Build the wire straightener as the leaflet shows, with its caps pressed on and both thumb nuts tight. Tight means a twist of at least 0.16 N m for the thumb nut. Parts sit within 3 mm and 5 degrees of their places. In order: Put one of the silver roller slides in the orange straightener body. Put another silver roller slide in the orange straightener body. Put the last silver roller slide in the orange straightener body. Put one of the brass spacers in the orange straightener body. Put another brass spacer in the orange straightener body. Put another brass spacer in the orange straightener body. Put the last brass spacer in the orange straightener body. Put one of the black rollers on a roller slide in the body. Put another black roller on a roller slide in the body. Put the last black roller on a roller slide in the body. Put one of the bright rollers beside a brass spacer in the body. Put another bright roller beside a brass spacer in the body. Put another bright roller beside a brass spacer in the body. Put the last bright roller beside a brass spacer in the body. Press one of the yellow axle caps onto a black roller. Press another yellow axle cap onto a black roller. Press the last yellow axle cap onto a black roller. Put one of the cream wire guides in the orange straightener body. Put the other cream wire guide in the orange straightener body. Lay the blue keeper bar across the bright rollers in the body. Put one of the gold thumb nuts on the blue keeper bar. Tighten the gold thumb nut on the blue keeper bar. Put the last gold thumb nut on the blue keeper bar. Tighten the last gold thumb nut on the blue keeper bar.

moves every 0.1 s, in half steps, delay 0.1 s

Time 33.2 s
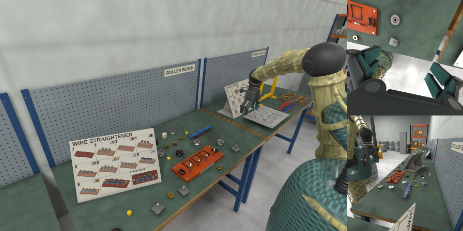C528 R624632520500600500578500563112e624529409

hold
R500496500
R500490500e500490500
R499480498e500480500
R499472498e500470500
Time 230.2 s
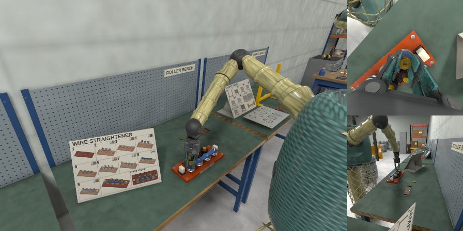C528 R527678451500600500406500535026e595550521

R502500499500600500500e501510502
R502500499500600500500e501508502
R503500498500598500500e501508502
R503500498502598499500e502510503
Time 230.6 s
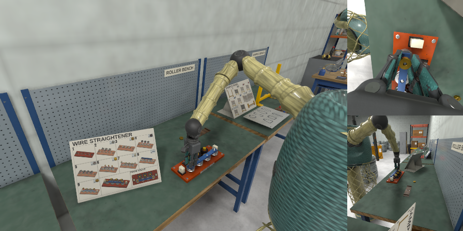C528 R527678451500600500456500590026e596552522

R503502498502600499500
R503502498500600500500e501508502
R503502498500598500500e506510505
R503502498502598499500e502510503
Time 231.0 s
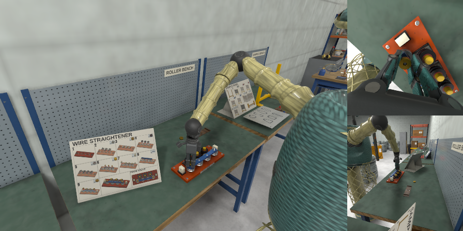C528 R527678452500600500529501596026e597553523

R503502498502600499500
R502502496502600499500e499508503
R502502496502598499500
R502502496502598499500e499510503
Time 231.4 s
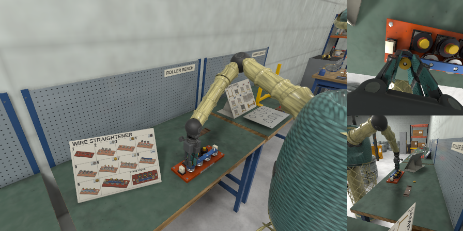C528 R527678452500600500587500550026e598555524

R502502496502598499500
R502502496500580500500e502510503
R502502496500542500500
hold
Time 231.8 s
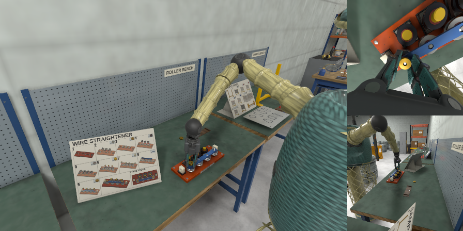C528 R527678452500600500599500488026e598557525

hold
R502502496500458500511e495498496
R502502496499416498500e495496496
R502502496499400498500
